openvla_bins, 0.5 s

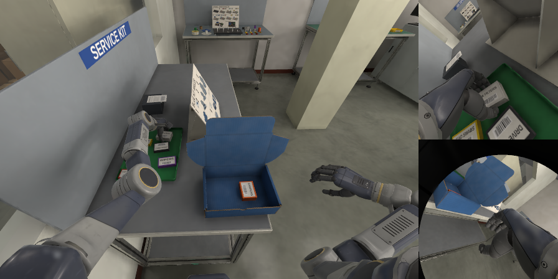R 396 164 595, -29 33 90, -69 -72 4, 44, tips 15 18 125, 21 76 126, 4 77 126, -13 77 122, -27 79 109. L -236 -25 877, 1 63 77, -13 77 -63, 49, tips 15 -12 124, 21 -77 126, 4 -75 125, -13 -75 122, -27 -78 109. Base. Camera 1475, 0 -71 -71

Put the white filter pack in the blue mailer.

128 128 128 128 128 128 116 128 128 128 128 128 128 128 128 128 128 128 128 128 128 128 127 127 127 129 129 127 84 128 120 127 128 133 127 128 130 127 128 130 128 128 134 128 128 128 128
